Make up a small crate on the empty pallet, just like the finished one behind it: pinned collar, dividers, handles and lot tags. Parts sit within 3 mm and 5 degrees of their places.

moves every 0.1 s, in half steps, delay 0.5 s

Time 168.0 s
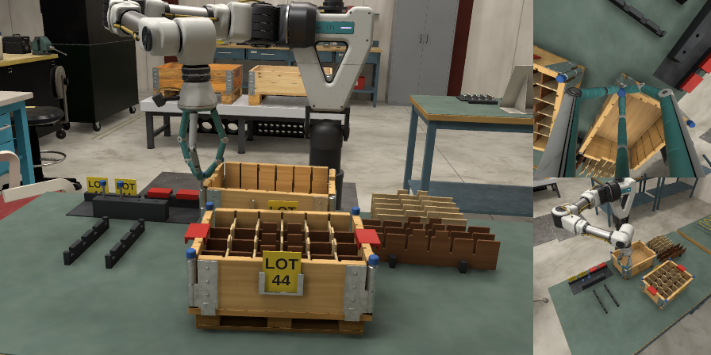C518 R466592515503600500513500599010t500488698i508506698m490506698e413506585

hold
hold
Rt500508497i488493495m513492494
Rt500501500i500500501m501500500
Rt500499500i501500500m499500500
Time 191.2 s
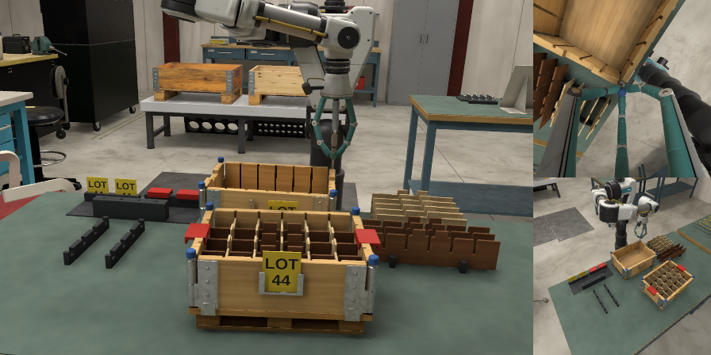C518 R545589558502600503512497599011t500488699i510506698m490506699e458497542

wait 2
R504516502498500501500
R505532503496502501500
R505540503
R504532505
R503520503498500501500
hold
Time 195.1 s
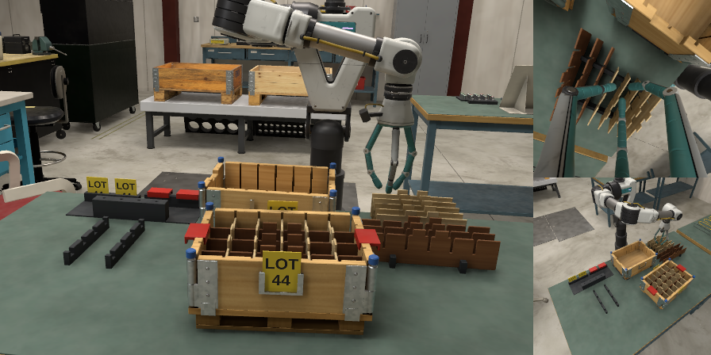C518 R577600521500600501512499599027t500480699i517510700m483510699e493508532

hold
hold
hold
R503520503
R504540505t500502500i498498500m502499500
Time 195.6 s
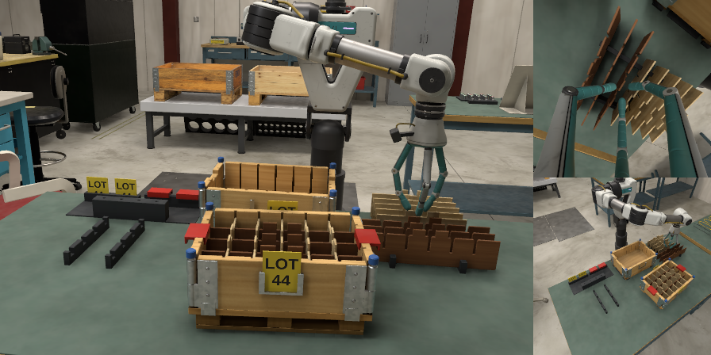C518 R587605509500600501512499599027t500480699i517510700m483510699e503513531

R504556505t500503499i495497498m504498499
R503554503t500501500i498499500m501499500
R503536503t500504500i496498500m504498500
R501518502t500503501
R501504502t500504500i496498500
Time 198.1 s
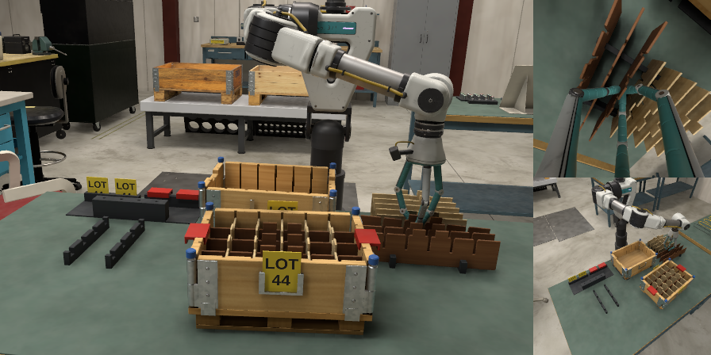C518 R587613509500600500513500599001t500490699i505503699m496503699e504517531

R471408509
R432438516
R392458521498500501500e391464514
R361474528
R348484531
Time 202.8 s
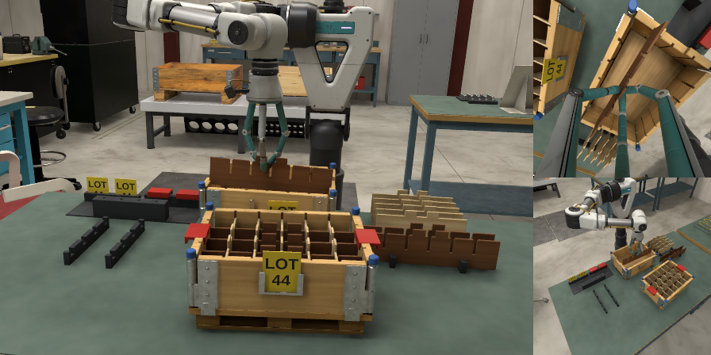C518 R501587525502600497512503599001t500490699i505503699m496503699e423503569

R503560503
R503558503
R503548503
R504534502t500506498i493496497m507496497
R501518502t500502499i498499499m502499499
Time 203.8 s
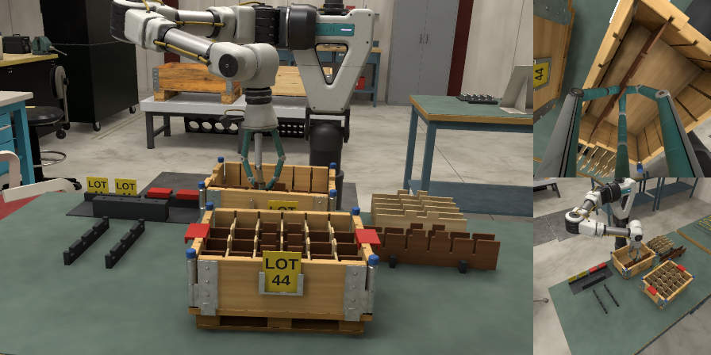C518 R501604525507600496512503599001t500490699i505503699m496503699e421511570

Ri506503500m492504500
Rt500498500i505503500
Rt500500501i503502501
R501494502
R501474502
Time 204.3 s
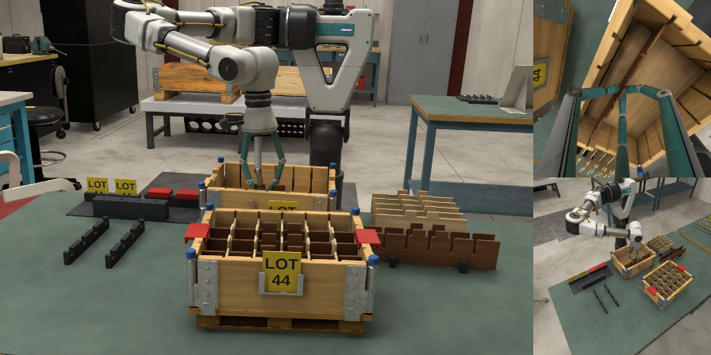C518 R501604525507600496512503599010t500486699i509506699m492506699e421511570

R501452502
R504430502
R508420501t500498500i502501500m497501501e495462510
R532426494t500497500e512464487
R558442485501500502500i502501500
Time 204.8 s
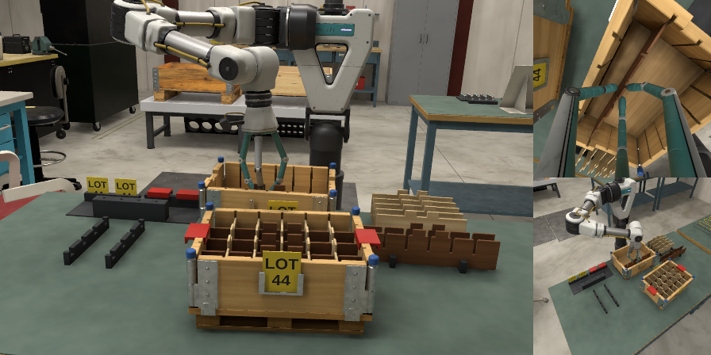C518 R501603525507600496512503599021t500483700i515509700m486509699e421511571

R596466474m499501500
R625480462503500503500
R645492458503500503500
R654496459501500504500e628488397
R654498459501502504500
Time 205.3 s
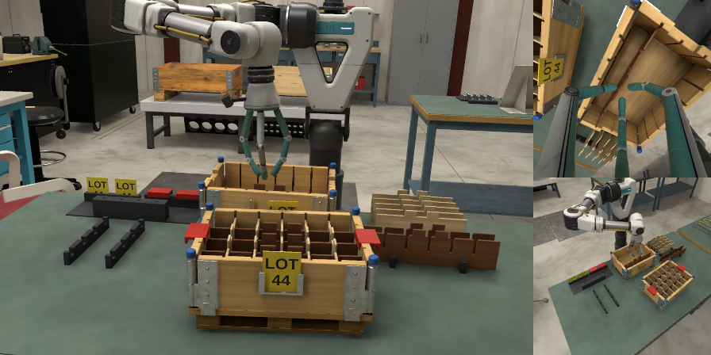C518 R505589524507600496512503599026t500480700i517510700m483509700e423504569

R652498460
R651500459500500503500
R651500459500500503500
R651500459
R651500459501500502500
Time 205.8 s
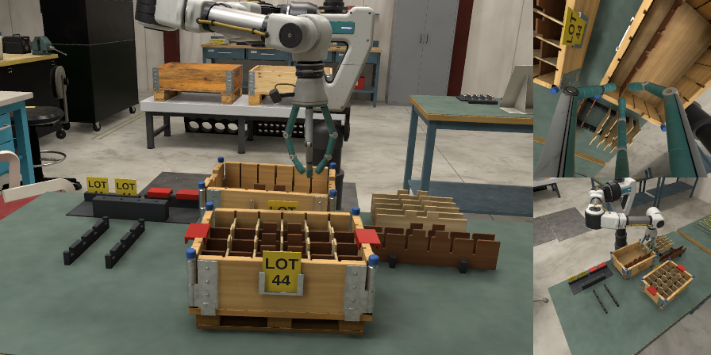C518 R533587515504600498512501599027t500480700i517510700m483510700e448501547

R645502461500500503500
R635508464500500503500
R607518472
R575532481
R539556490
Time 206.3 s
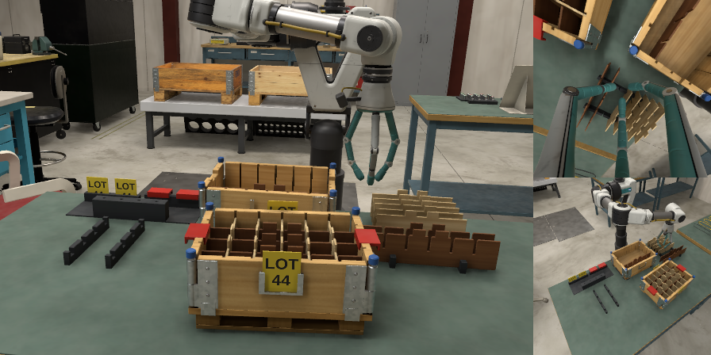C518 R564587506501600500512500599027t500480700i517510700m483510700e480503534

R516574497
R504578499
R501566502
R501542502
hold
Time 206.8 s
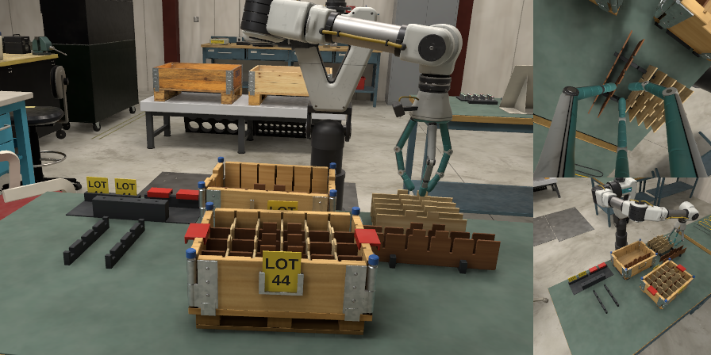C518 R585593500499600500512500599027t500480700i517510700m483510700e503508531

hold
hold
hold
R504518505
R504538505t500501500i499499500m501499500
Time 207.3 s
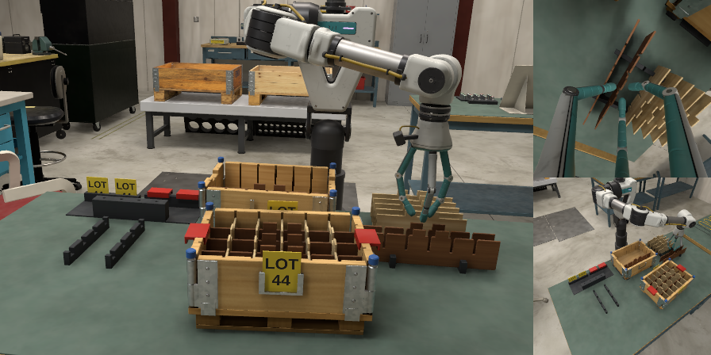C518 R586605500500600500512500599027t500480700i517510700m483510700e504515531

R504554505t500506498i494496498m506496498
R504554502t500503500i498498500m502499500
R503538500t500505500i496498500m504498500
Ri497499501m503499501
Rt500505500i496498500m504498500
Rt500505500i496497500m504497500
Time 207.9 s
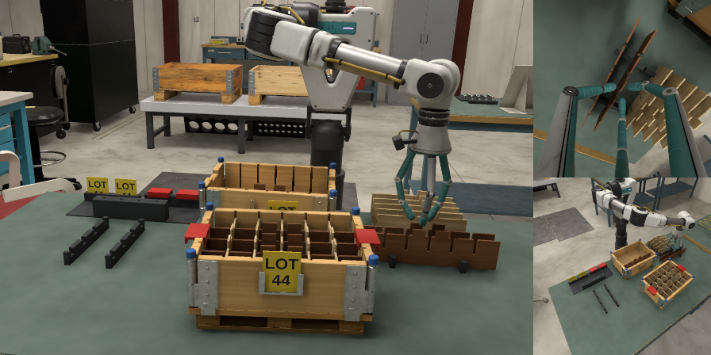C518 R586609500500600500512500599025t500481700i516510700m483510700e505518531

Rt500505500i496497500m504497500
Rt500505500i496497500m504497500
Rt500499500i500500499m505497500
Rt500499500m505497500
Rt500503499i498498499m502498499
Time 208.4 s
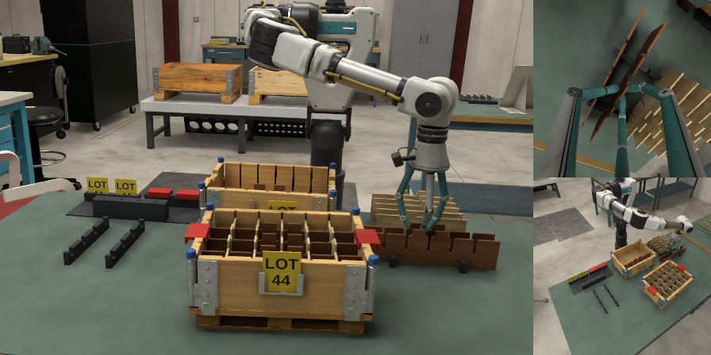C518 R586616500500600500512500599011t500489699i510506700m489506700e505521532

Rt500508498i493495498m505496497
Rt500512496i488493496m510493495
Rm510493495
hold
R503494503
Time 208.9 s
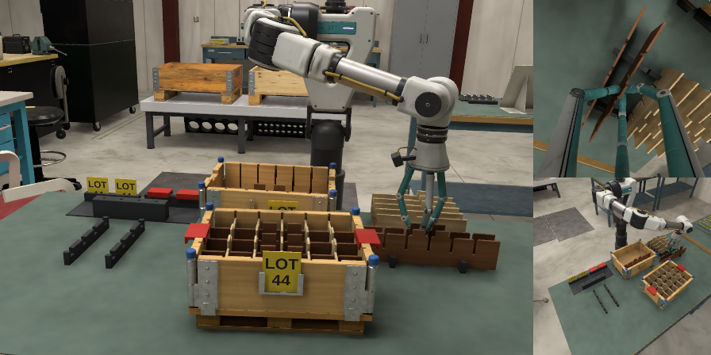C518 R586616500500600500512500599005t500489700i508505699m495504700e505520532

R503478503t500509497
R503452503
R501416502
R501386502
R501364502
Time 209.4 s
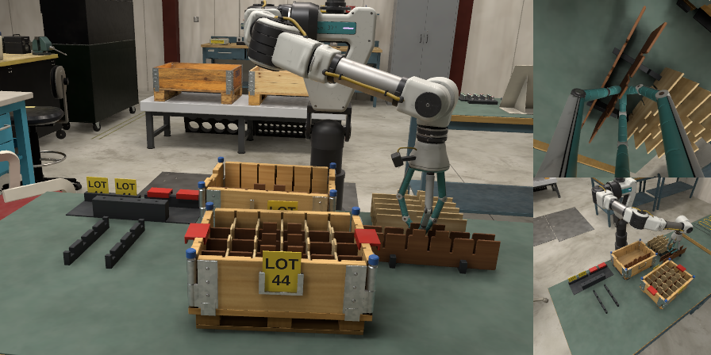C518 R586616500500600500512500599001t500492700i505504699m496504699e505520532

R503358503501500502500
R501370504
R494392508
R464422520e460452505
R431446533500500500500e420458508
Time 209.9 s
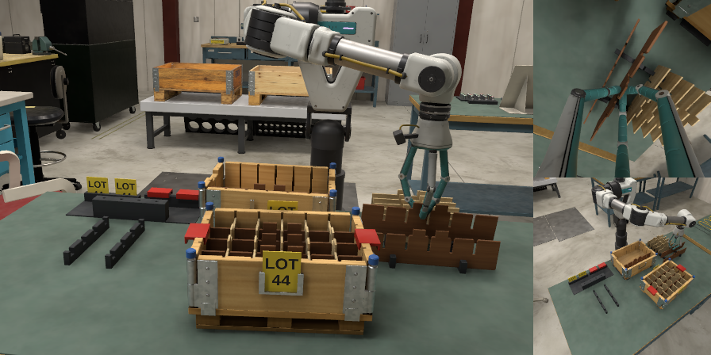C518 R586598500500600499512501599001t500492700i505504699m496504699e503511531

R397468548
R374484559
R364492565500500500500
R360498566500500500500
R360498566
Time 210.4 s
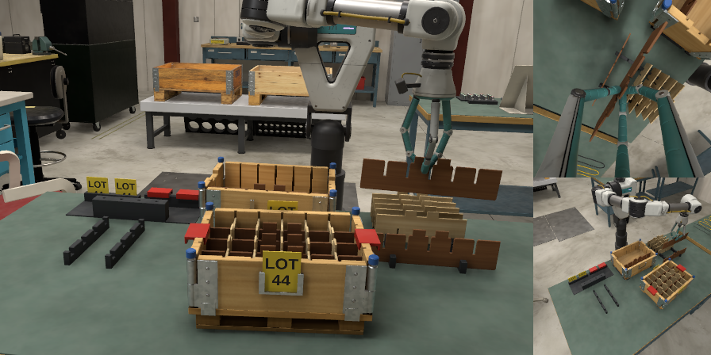C518 R581577502500600499512501599001t500492700i505504699m496504699e497498532

R361498565500500500500
R364498565
R364498565
R364500565
R364500565500500503500e370506600
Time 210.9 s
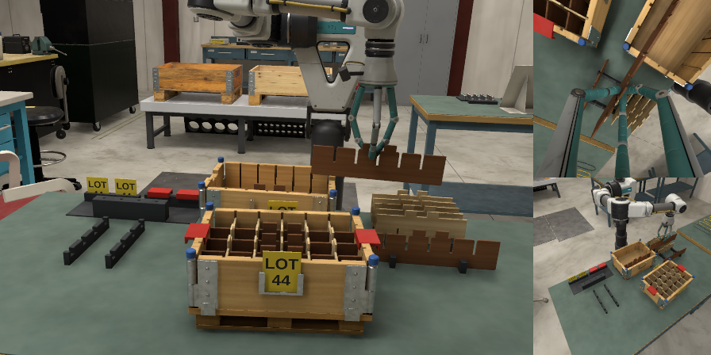C518 R553575515501600498512502599001t500492700i505504699m496504699e466495539

R368502564e380508606
R379504561498500501500e388512613
R405510549
R435516534
R466512518
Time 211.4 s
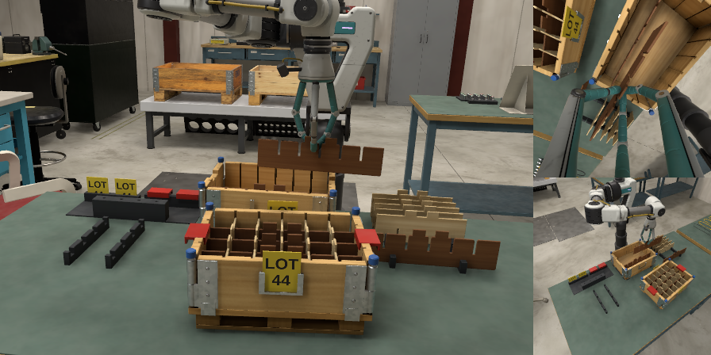C518 R523576528501600497512502599001t500492700i505504699m496504699e438496555

hold
R500500503
hold
hold
R503514500500498503500
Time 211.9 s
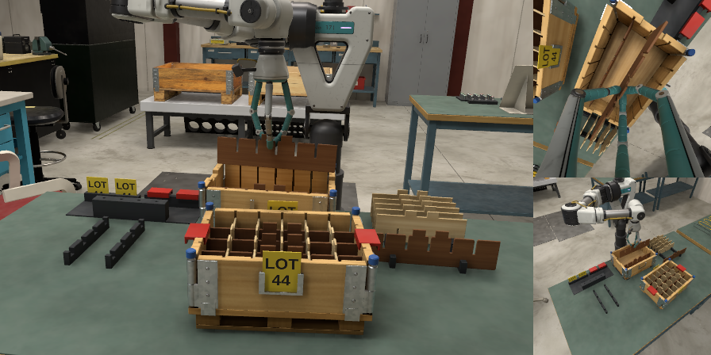C518 R503578537501600496513503599001t500492700i505504699m496504699e421499573

R503526500498498504500
R503526500
hold
R503504503498500501500
hold
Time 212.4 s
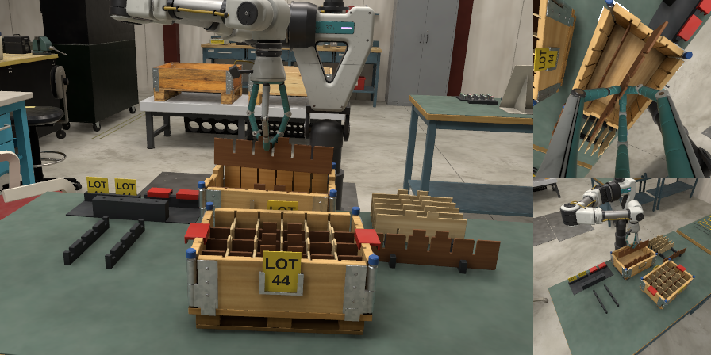C518 R503579537501600497512503599001t500492700i505504699m496504699e421499573

hold
hold
hold
R501502502
R501512502
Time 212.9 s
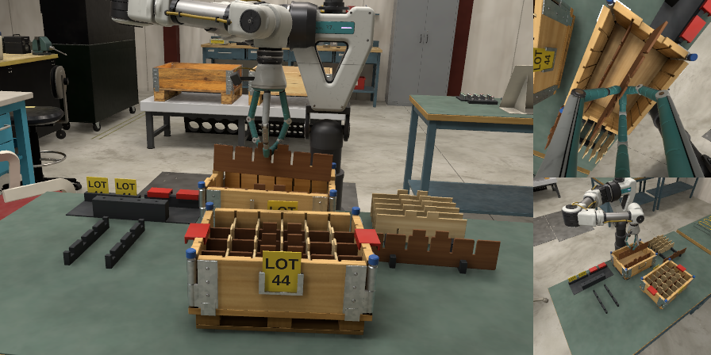C518 R503583537499600496511504599001t500492700i505504699m496504699e422501571

R504522502
R504520502
R507514502
R507512502
R505514503
R503514503
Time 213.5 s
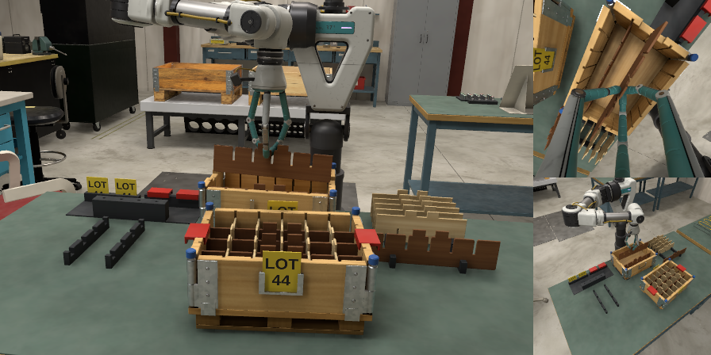C518 R502584537499600496511504599001t500492700i505504699m496504699e422502571

R501512502
R501508502
hold
hold
hold
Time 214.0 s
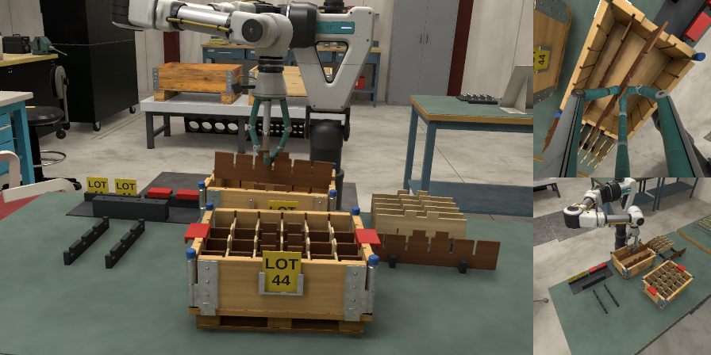C518 R503588537499600496512504599001t500492700i505504699m496504699e422503570

R500496503499500496500
R497498503498500491500
R495516504499500490500
R497538503
R501560502e491526508
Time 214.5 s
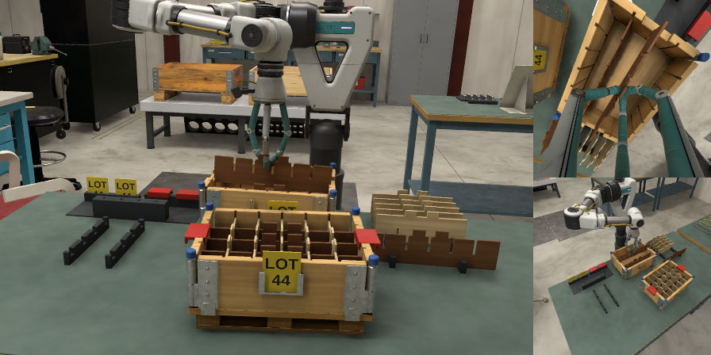C518 R503590537499600496512504599001t500492700i505504699m496504699e422504570

R503566500e499528498
R503558503e500522500
R503542503t500507498i493495498m507495497
R503526503t500502499i498498499m502498499
Rt500499500i501500500m499500500
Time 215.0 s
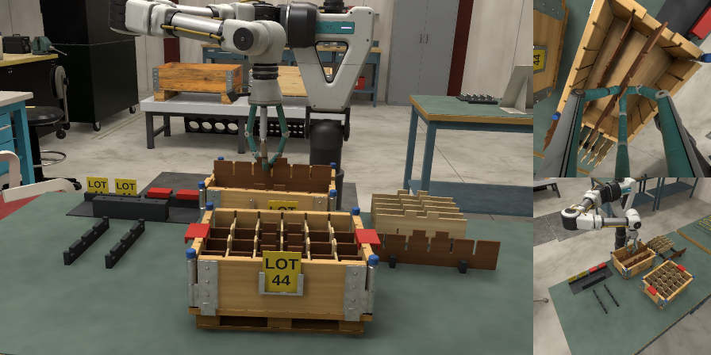C518 R502593537504600495512504599001t500492700i505504699m496504699e419508573

Rt500499500i501501500m499501500
Rt500499500i502501500m498501500
Rt500498500i502501500m498501500
Rt500494500i505502500m494503500
Rt500493500i507503500m492503500
